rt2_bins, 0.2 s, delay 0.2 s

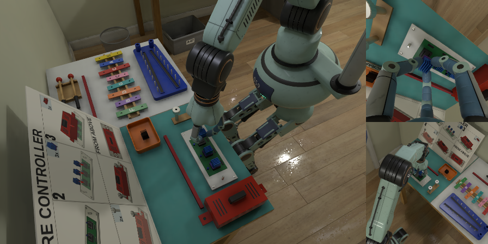R 405 226 868, 0 0 -100, -15 99 0, 19, tips 0 -17 146, 15 9 146, -16 9 146. Camera 573 555 1420, -19 -56 -81, -94 33 -1

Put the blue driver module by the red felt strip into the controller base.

0 128 128 124 128 128 128 247 128 128 128 128 128 128 128 128 128
